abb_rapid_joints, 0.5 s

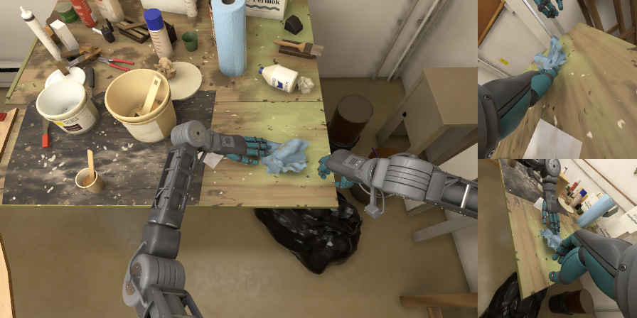R joints 59 32 -70 115 44 -70 31, 490 12 888, 9 -1 -100, 71 71 6, 25, tips 15 27 124, 24 67 125, 6 67 125, -10 40 66. L joints 39 37 -31 70 85 -75 -76, 608 270 778, 12 -7 -99, -16 98 -9, 29, tips 56 -104 74, 26 -143 98, 4 -154 102, -18 -144 98. Torso joints 357. Base. Camera 193 232 1587, 46 4 -89, 1 -100 -4
T_ROB_R: MoveAbsJ [59.4,32.2,-69.9,115.0,43.6,-69.9,31.1], vmax, fine, tool0;
T_ROB_R: g_MoveTo 25.1;
T_ROB_R: Set_thumb [15.0,26.8,124.3];
T_ROB_R: Set_index [23.7,66.8,125.2];
T_ROB_R: Set_middle [6.4,67.0,125.1];
T_ROB_R: Set_ring [-9.9,40.2,66.1];
T_ROB_L: MoveAbsJ [38.9,36.9,-30.6,70.3,84.6,-75.5,-75.6], vmax, fine, tool0;
T_ROB_L: g_MoveTo 29.5;
T_ROB_L: Set_thumb [55.6,-103.7,74.2];
T_ROB_L: Set_index [26.5,-142.8,97.7];
T_ROB_L: Set_middle [4.0,-153.6,101.6];
T_ROB_L: Set_ring [-18.1,-144.5,98.0];
Set_torso [356.5];
Set_base [0.0,0.0,0.0];

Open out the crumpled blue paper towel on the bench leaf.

T_ROB_R: MoveAbsJ [59.3,32.4,-70.2,115.9,43.4,-69.9,30.7], vmax, fine, tool0;
T_ROB_R: g_MoveTo 25.3;
T_ROB_R: Set_index [23.3,67.5,125.1];
T_ROB_R: Set_middle [6.4,66.9,125.1];
T_ROB_R: Set_ring [-9.9,39.8,65.4];
T_ROB_L: MoveAbsJ [39.1,37.2,-33.1,70.7,80.7,-75.6,-73.3], vmax, fine, tool0;
T_ROB_L: g_MoveTo 14.5;
T_ROB_L: Set_thumb [55.7,-103.7,74.2];
T_ROB_L: Set_index [28.5,-133.2,107.3];
T_ROB_L: Set_middle [3.1,-131.3,120.6];
T_ROB_L: Set_ring [-17.9,-144.4,98.0];
Set_base [-0.2,0.0,0.0];
